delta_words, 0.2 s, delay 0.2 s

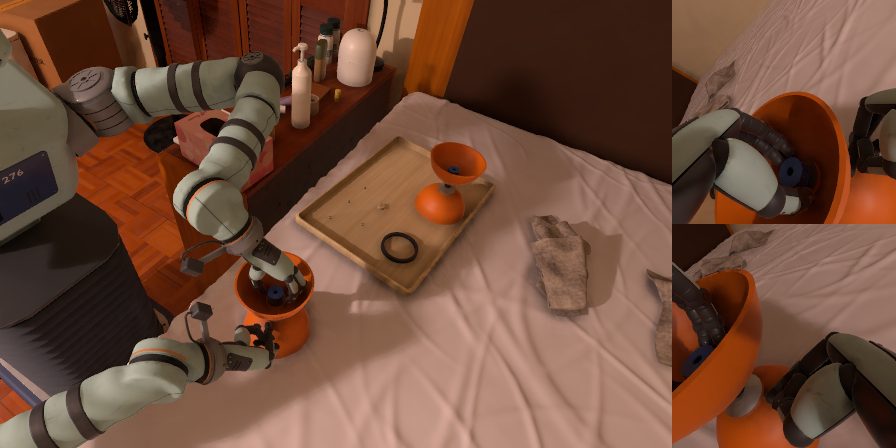R -61 636 326, 21 45 87, 87 33 -38, 0, tips 18 37 67, 15 36 103, 5 37 62. L -49 573 360, 0 100 0, -98 0 20, 34, tips 13 -16 104, 18 -63 105, 3 -63 105. Base. Camera 687, 7 74 67, 100 -9 0

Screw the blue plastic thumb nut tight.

R left 1 down 7 away 2 tipaway 0t500500501i496518504m500500500 L right 2 tipaway 0 close 6t500495500i500506500m500505500 B500500500
